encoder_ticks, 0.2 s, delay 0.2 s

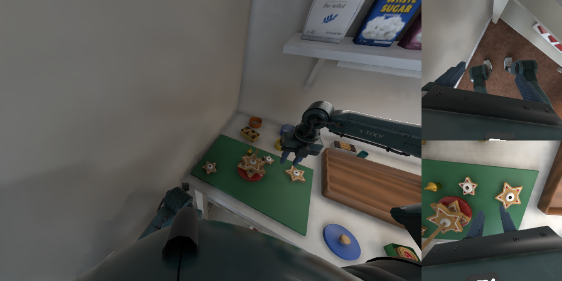R joints 70 73 -81 112 -99 83 -120, 400 -348 875, 1 0 -100, -36 -93 0, 34. L joints 2 8 -43 111 8 -107 26, 284 48 714, 0 -1 -100, -34 -94 1, 110. Torso joints 382. Base. Camera 110 -12 1313, 71 -10 -70, -14 -99 0
2842,2877,1131,3318,919,2988,678,34,2076,2133,1557,3314,2137,825,2338,110,382,0,0,2048

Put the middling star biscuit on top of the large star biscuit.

2778,2935,1107,3275,899,2892,590,34,2076,2133,1557,3314,2137,825,2338,110,382,0,0,2048
